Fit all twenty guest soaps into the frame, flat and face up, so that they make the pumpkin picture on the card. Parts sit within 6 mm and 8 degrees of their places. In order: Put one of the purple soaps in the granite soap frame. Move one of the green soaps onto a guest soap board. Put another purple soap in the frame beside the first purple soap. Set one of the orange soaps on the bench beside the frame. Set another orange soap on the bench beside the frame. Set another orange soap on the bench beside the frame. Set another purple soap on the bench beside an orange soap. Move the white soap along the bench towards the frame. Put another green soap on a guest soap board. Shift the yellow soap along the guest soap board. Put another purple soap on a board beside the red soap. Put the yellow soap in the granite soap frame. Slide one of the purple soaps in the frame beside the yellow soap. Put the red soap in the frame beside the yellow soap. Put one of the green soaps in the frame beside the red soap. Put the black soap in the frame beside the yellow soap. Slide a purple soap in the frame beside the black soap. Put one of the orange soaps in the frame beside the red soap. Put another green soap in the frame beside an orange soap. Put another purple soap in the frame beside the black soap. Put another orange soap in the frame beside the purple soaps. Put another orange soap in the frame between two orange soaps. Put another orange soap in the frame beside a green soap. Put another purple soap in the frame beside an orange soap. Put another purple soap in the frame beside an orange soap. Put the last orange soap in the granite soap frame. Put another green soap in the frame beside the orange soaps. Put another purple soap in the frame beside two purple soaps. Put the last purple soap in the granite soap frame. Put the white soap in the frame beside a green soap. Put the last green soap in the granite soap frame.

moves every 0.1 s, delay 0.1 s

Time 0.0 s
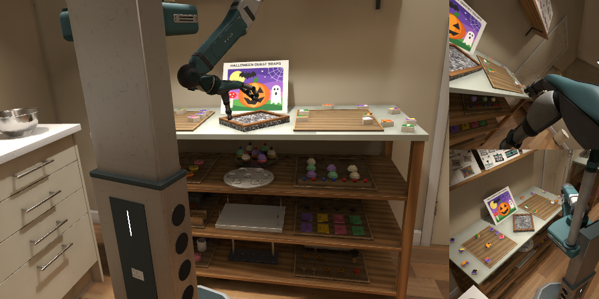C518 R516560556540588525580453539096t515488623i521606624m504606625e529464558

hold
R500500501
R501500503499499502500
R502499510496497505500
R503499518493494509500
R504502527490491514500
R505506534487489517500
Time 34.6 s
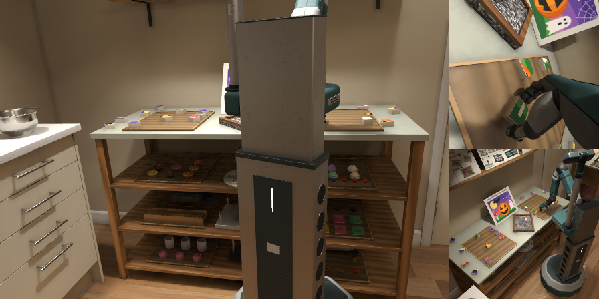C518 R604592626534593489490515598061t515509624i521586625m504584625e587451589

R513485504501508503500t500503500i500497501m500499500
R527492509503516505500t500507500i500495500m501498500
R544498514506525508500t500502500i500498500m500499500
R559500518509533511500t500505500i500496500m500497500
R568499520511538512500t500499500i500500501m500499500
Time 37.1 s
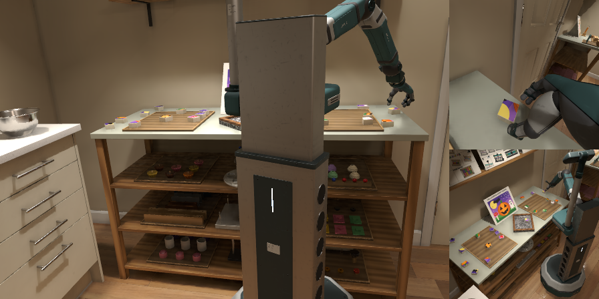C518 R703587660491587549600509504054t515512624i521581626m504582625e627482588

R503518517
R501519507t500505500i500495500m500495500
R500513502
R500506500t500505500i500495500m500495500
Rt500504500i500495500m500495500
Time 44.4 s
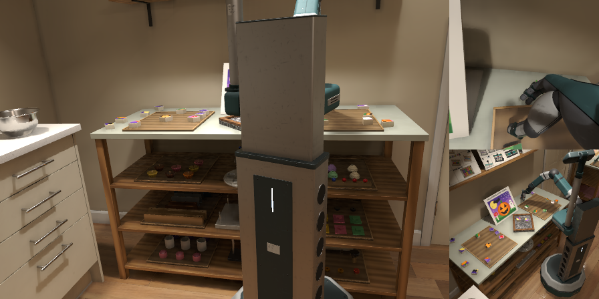C518 R605580696466593510571519568053t515513625i521581626m504581625e586468606

R566509526495486488500
R561512523495486489500
R553514518496488491500
R540512512497491493500
R523508507499495496500
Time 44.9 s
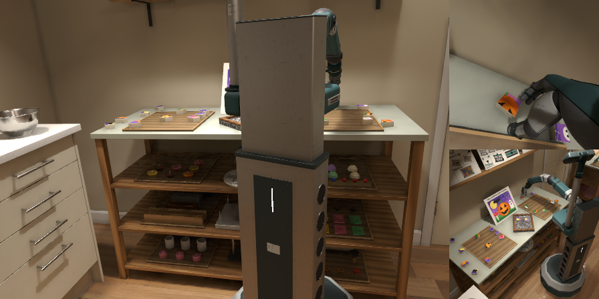C518 R642586708486599492554514583053t515513625i521581626m504581625e600492613

R511504503500498498500
R504501501
hold
hold
hold
R494501503500499500500
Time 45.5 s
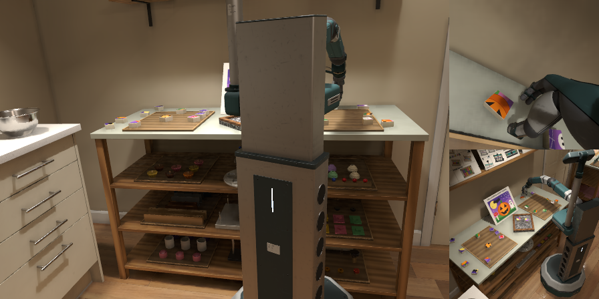C518 R646587709489599491552513585053t515513625i521581626m504581625e603500614

R488502507500498500500
R483506511500497500500
R480511512501497500500
R486517508
R494520503t500505500i500495500m500495500
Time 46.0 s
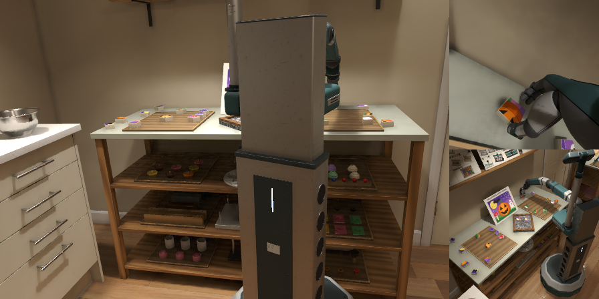C518 R639590714489599491548513587053t515513625i521581626m504581625e600503616

R499514501500500500500
R500506500t500505500i500495500m500495500
Rt500504500i500494500m500495500
Rt500504500i500494500m500495500
Rt500504500i500494500m500495500
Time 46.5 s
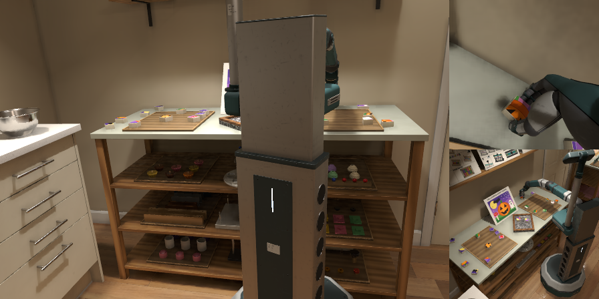C518 R638596715489599491548513587041t515518625i521574626m504574625e600508617

Rt500501500i500498500m500499500
Rt500505499i500497499
Rt500510498i500495498m500499499
Rm500498499
Ri499493499m500496499
R500499500t501508499
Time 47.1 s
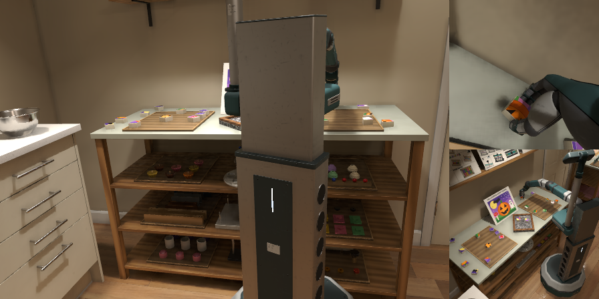C518 R638596715489599491548513587038t515520624i522572625m504573625e600508617

R500494500
R500486499
R501475499
R500468500
R498475498499498500500
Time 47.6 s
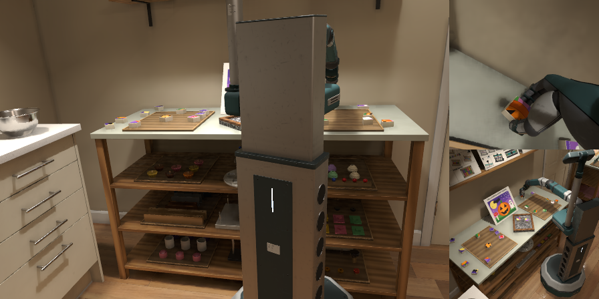C518 R638590714489599491548513587038t515519624i521572626m504572625e600503616

R494486493498496499500
R483495482495489497500
R472498471491482495500
R461499460488475494500
R453501452487470493500
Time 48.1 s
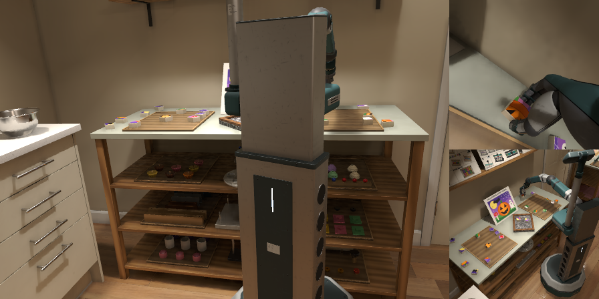C518 R631583707496598483534518592038t515519624i521572626m504572625e596489614

R449501448486466493500
R448500447486465494500
R449500447486465494500
R450500447487463495500
R451500448487462496500
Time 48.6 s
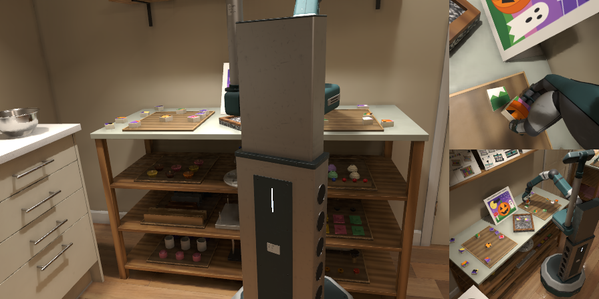C518 R606583679525591467479539590038t515519624i521572626m504572625e584467606

R451500448487461496500
R450500446488460497500
R450500444488459498500
R451501442488457498500
R453504443489457499500
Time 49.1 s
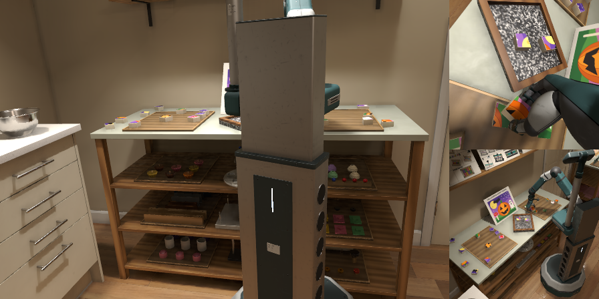C518 R583583654551582476434556550038t515519624i521572626m504572625e570454597

R456509448489458499500
R461512455490462500500
R472513467493472500500
R485512480496484500500
R495508491498493500500
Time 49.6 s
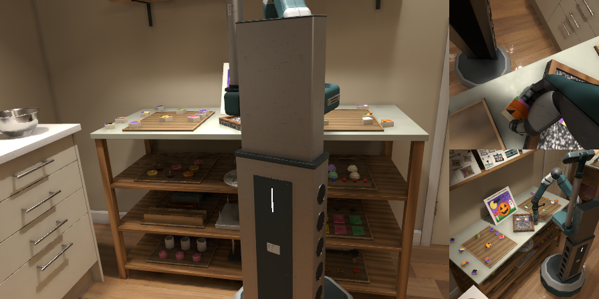C518 R558587626560580507423560478038t515519624i521572626m504572625e556450592

R500504497
R501502499
R501500500499500500500
hold
R500500500
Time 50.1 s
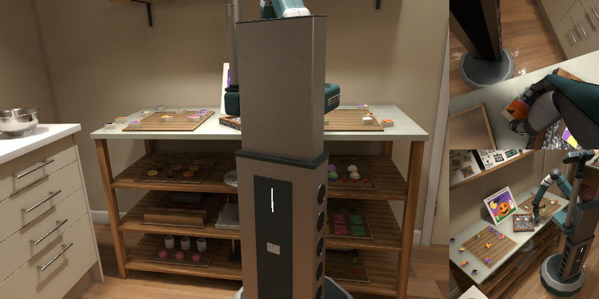C518 R556590624559580509424559472038t515519624i521572626m504572625e554451593

hold
R500501500
R500503500
R499507500
R499510500t500507499i500496499m500498499
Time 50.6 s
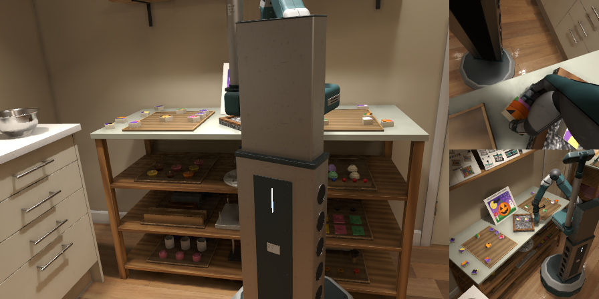C518 R556591624559580509424559472038t515519624i521572626m504572625e554452594

R500507500t500502500i500499500m500499500
R500503500t500499500i500501500m500501500
Rt500497500i500503500m500503500
Rt500495500i500505500m500505500
Rt500490500i500511500m500510500
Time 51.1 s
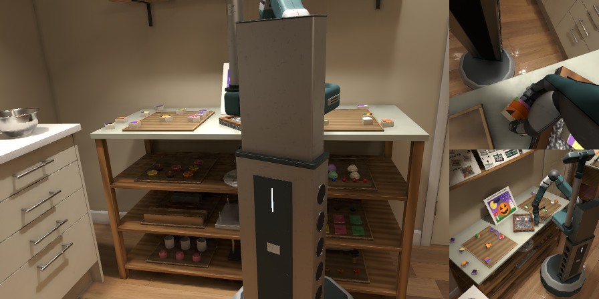C518 R556593624559580509424559472041t515517625i521574626m504574625e553454596

Rt500494500i500509500m500508500
R501500500i500505500
hold
R500496500i500502500m500503501
R500490499m500504501
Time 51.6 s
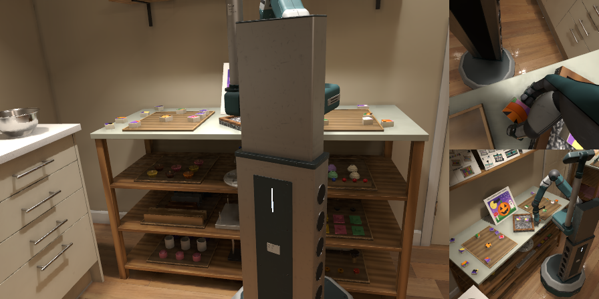C518 R556593624559580509424559472057t515510625i521582626m504581625e553454596

R502483499501501500500m500501500
R505479500501502500500t500502500i500499500m500497500
R517484502503509500500t500504500m500498500
R533493505506519501500t500501500i501500500m500498500
R550498509510529501500t500502500i500498500
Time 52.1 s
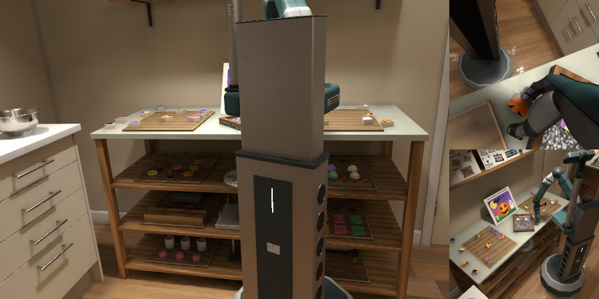C518 R562585625560580506422560482055t515512625i521583626m504582626e557448590

R564498512513536501500t500500499i500499500
R572498514515540500500t500502500m500498500
R574500514516540500500t500499500i500499500m500499500
R575501513516538499500
R576500512516537499500t500499500
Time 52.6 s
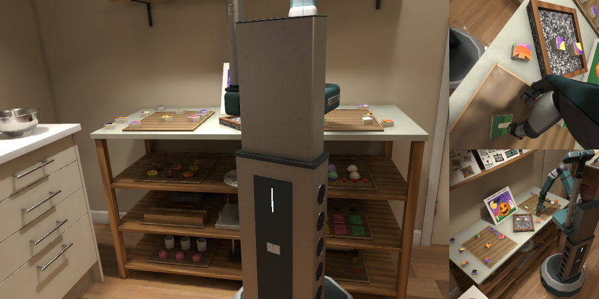C518 R593584629557581487430556544053t515513624i521582626m504581626e576447587

R576499511516535499500
R575500510516533499500
R575501510517532498500
R575501510518530498500
R570500509517526497500
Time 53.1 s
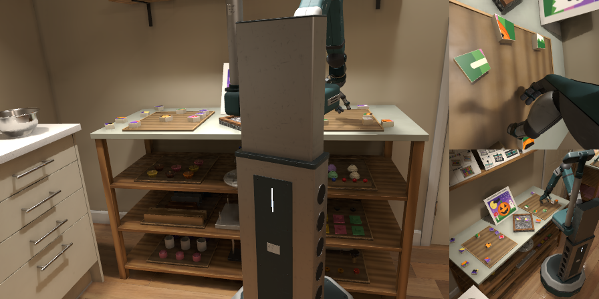C518 R632585635545586477477536590054t515512624i521581626m504581626e595451586

R563499508515522498500
R545499506511515498500
R526500503506508498500
R511500501503503499500
hold
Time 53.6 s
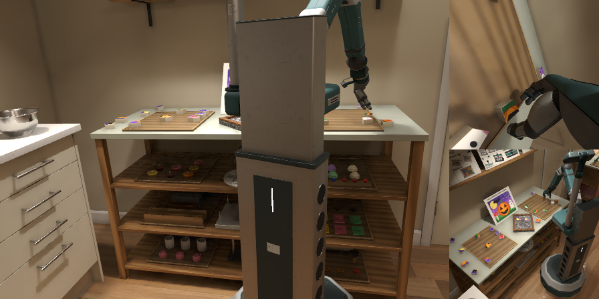C518 R660585639541589481512515598054t515512624i521581626m504581626e607457585

hold
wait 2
R499502499
R499508499
R500513499
R500518500
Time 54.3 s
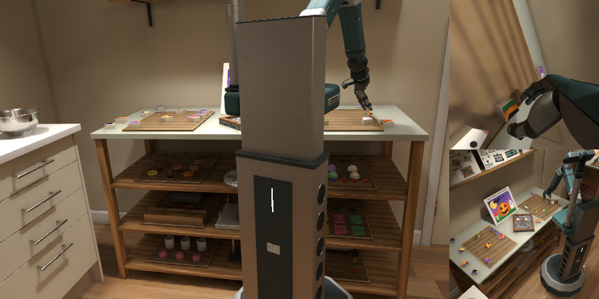C518 R660586638541589482513514598054t515512624i521581626m504581626e608458585

R499520501t500505500i500495500m500494500
R499514501
R500506500t500505500i500495500m500494500
Rt500504500i500494500m500494500
Rt500504500i500494500m500494500
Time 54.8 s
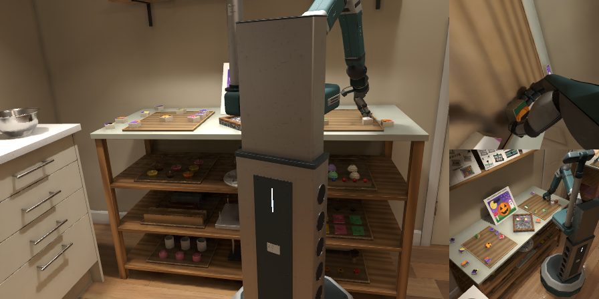C518 R660594639541589482513514598045t515516624i521577626m504576626e611463589

Rt500504500i500494500m500494500
Rt500501500i500498500m500499500
R500500500t500505499i500497499m500499499
Rt501509498i500495498m500498498
Ri500495499
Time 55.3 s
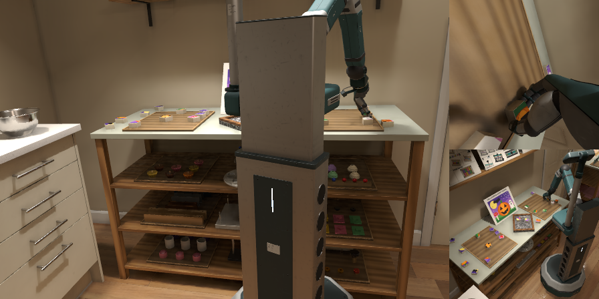C518 R660594638541589482513514598039t515518625i521572626m504571626e611463589

Rt500509499i500494499m500496499
R500499500
R500493500
R500485500t501509499
R500472499
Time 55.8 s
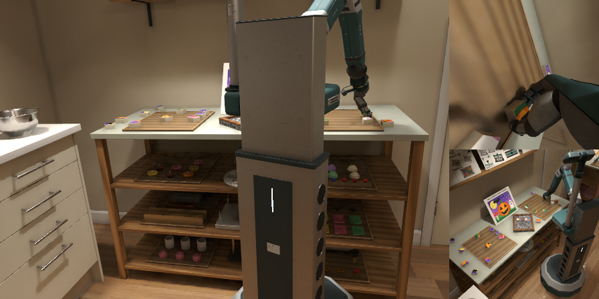C518 R660593638541589482513514598037t515519624i521571625m504571625e610463588

R500463499
R496469500499498500500
R488481503497494499500
R471493509493485498500
R453500515489476497500
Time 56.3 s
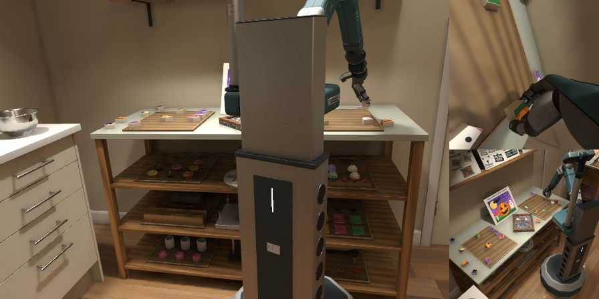C518 R658578639542589482509516598037t515519624i521571625m504571625e603453582

R439501519486469497500
R431500522485465496500
R428500523485462495500
R427501523486461495500
R426500523486460495500
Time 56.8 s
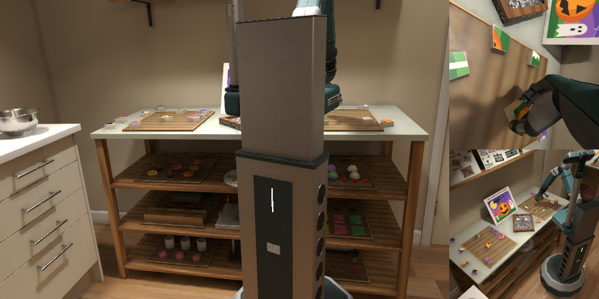C518 R627578650558581490457540581037t515519624i521571625m504571625e589450588

R426500523487460495500
R426500523488460495500
R426500522488461495500
R426500523488461495500
R427501524489460495500
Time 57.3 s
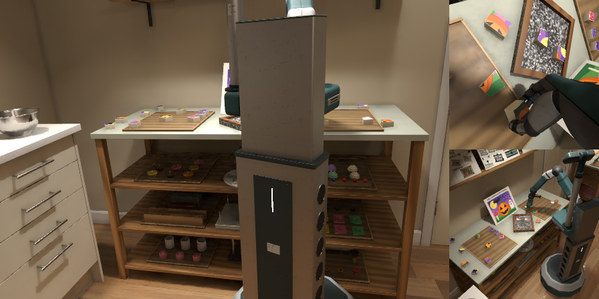C518 R585577665562576521421561513037t515519624i521571625m504571625e572452595

R428500523490461496500
R430500522490462496500
R430501523490463496500
R430503524490464497500
R430507524490465497500
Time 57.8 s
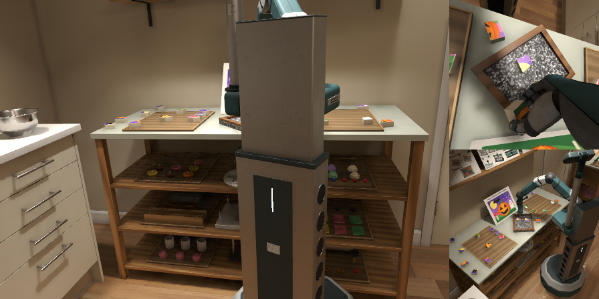C518 R550578678545578543438562452037t515519624i521571625m504571625e554462604

R432510522490466498500
R437512521491469498500
R443513521492472499500
R459513516494480500500
R475513510497488500500
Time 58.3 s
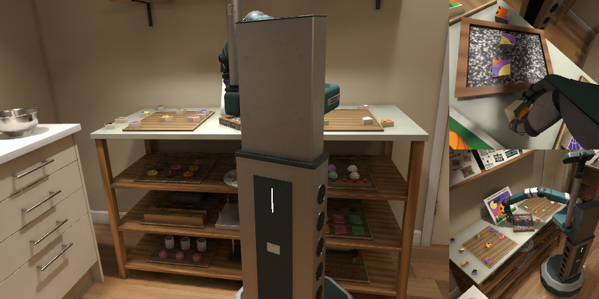C518 R511584691518587547485549414037t515519624i521571625m504571625e535490615

R489509505499494501500
R497505502
hold
hold
hold
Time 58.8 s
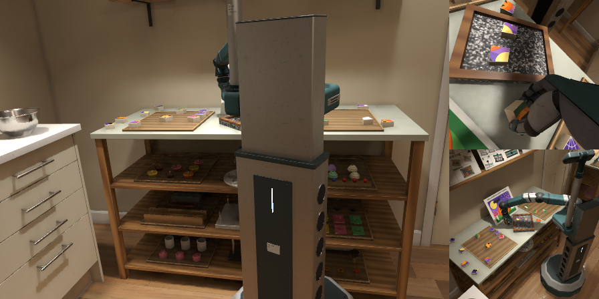C518 R507588693515587546492548412037t515519624i521571625m504571625e532503616

R501501501
R501504501
R501509500501501500500
R500511499t500507499i500496499m500497499
R500508499t500502500i500499500m500499500
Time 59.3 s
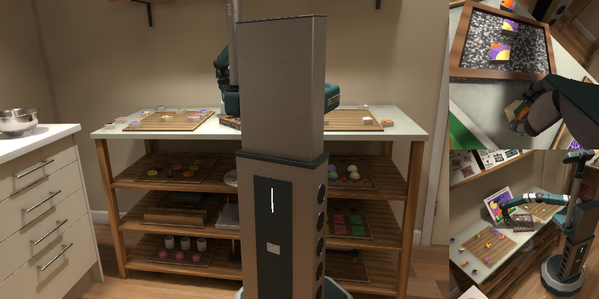C518 R507591693515587547491548413037t515519624i521571625m504571625e532504617

R500504500t500499500i500501500m500501500
Rt500497500i500503500m500503500
Rt500495500i500505500m500505500
R500500500t500490500i500511500m500512500
Rt500494500i500509500m500510500
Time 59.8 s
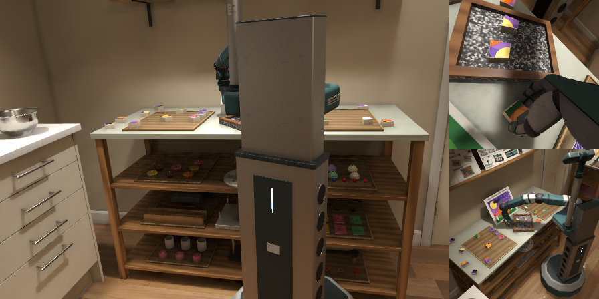C518 R507592693515587547491548413043t515516624i521574625m504574626e532505617

hold
R501499500m500501500
R501493500t500501500
R501486500
R502474499501501500500
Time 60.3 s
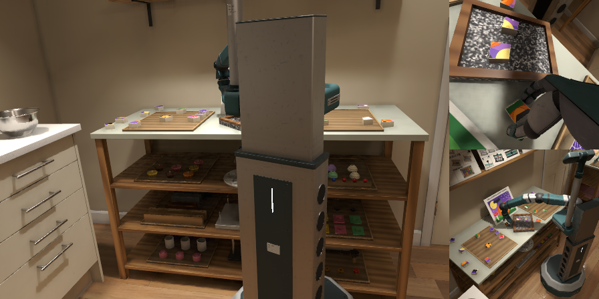C518 R507591693515587547491548413058t515510624i521583625m504583626e532505617

R506465498501503500500t500501500i500499500m500499500
R518472492503507501500
R532487484505513501500
R547497475508520502500
R557501467510525502500
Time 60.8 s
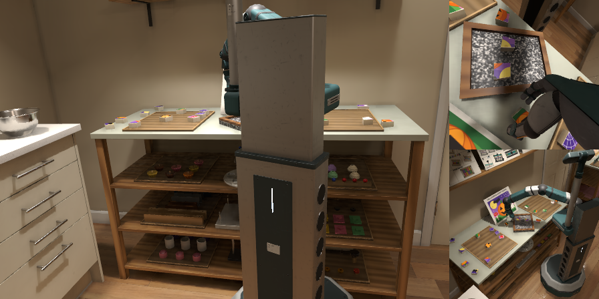C518 R517579689521584550478554419056t515511624i521582625m504582626e537484613

R562502464509527503500
R563501464509528503500
R563500466509530504500
R563499466509531504500
R563499467510531504500
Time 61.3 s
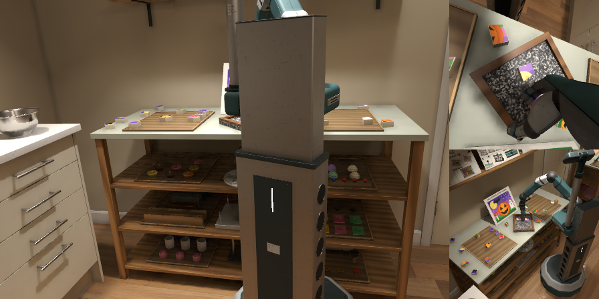C518 R552579669544576549439565455056t515511624i521582625m504582626e553458600

R564500468510532504500
R565500469510533505500
R565500470510534505500
R566501470511535505500
R567501470512535504500
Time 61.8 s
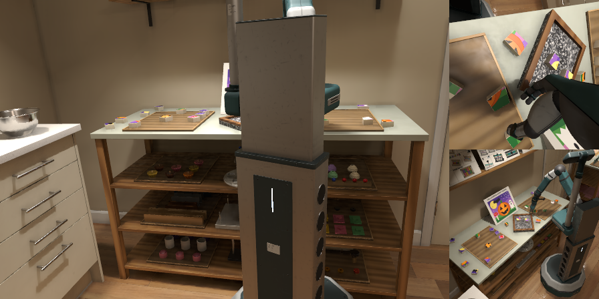C518 R586579651563572530422562513056t515511624i521582625m504582626e569447589

R568500470512535504500
R568499470512535504500
R569501470513536504500
R569505470514536503500
R570508469514535503500
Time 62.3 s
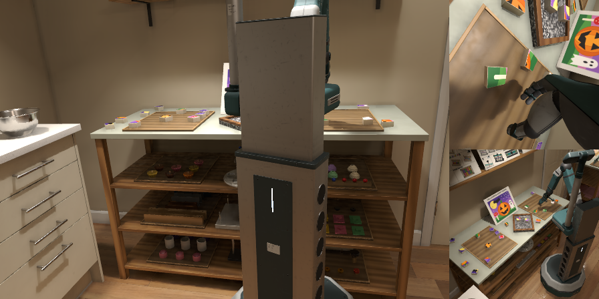C518 R621579633567574502448545573056t515511624i521582625m504582626e585445582

R572510468514535502500
R573512467515534501500
R570513468515532501500
R563512471514528500500
R553509475512523499500
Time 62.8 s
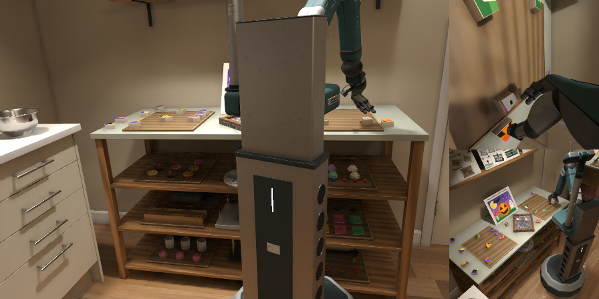C518 R657585616559579483504519598056t515511624i521582625m504582626e605451578

R535506483508515499500
R518503490504507499500
R508502496
R503501499
R501500499500500500500
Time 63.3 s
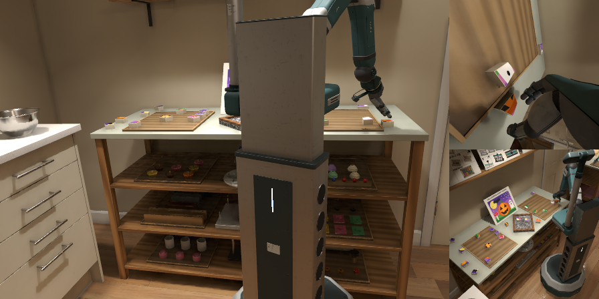C518 R669587609556581480523508597056t515511624i521582625m504582626e615456575

hold
R500500500
R500501502
R500502504500499499500
R500506506500498499500
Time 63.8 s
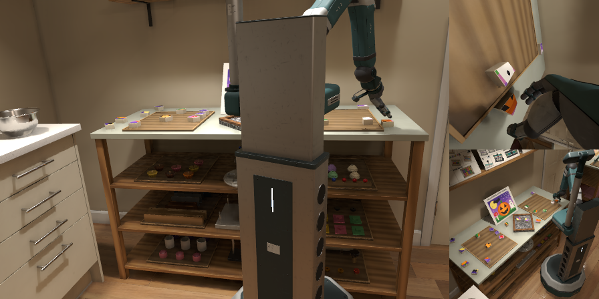C518 R669588609556581480523508597056t515511624i521582625m504582626e615457575

R501512507500498499500
R501518505
R500521502t500505500i500495500m500494500
R499515500
R499506500i500495500m500494500
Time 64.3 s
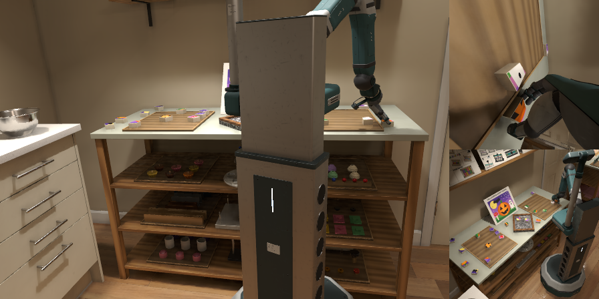C518 R670596612557580481521508598051t515513625i521580626m504579626e619463579

Rt500504500i500495500m500494500
R500501500t500504500i500495500m500494500
Rt500504500i500495500m500494500
Rt500504500i500495500m500494500
Rt500500499i500494500m500500499
